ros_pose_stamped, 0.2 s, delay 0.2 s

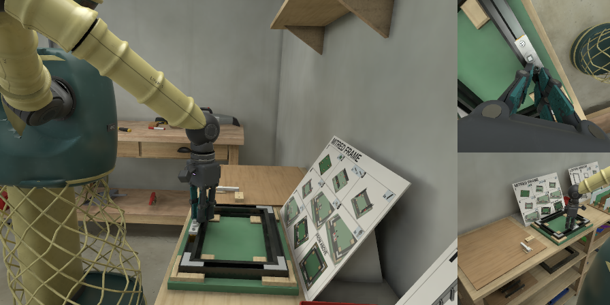R 649 -356 931, 0 0 -100, -74 67 0, 14. Camera 814 -1078 1294, -13 96 -25, 99 14 3
pose: {position: {x: 0.6489, y: -0.3556, z: 0.9313}, orientation: {x: -0.407, y: 0.913, z: -0.001, w: 0.001}}
gripper: {position: 0.0140}

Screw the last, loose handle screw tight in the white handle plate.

pose: {position: {x: 0.6400, y: -0.3518, z: 0.9315}, orientation: {x: -0.598, y: 0.802, z: -0.003, w: 0.000}}
gripper: {position: 0.0229}
